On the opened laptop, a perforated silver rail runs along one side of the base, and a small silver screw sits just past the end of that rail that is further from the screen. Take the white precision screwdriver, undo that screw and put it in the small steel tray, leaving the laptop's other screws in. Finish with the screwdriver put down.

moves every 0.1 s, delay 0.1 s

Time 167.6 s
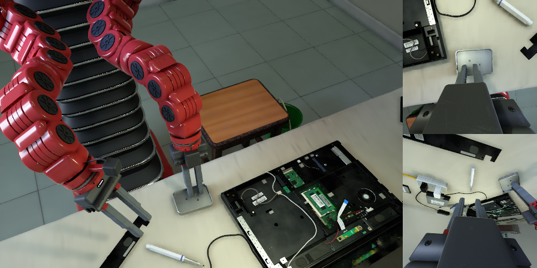C549 R470663330558579479534500594026e420615393 L495688366512594468406500466014e450622422

L496458511
L493452517
L491451521e481475501
L490455522
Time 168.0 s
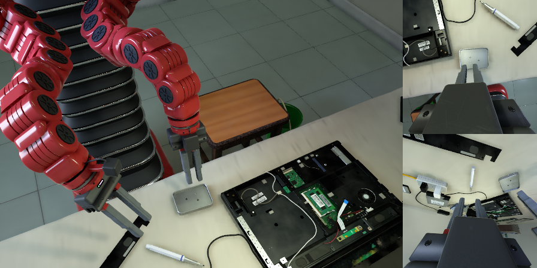C549 R470663330558579479534500594026e420615393 L494675370512594467406500466014e446616422

L491462520
L494475514
hold
L497495504501500500500
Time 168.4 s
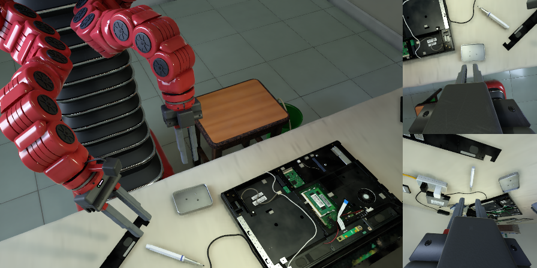C549 R470663330558579479534500594026e420615393 L492666374512594467406500466014e442611423

L499498502
hold
hold
hold
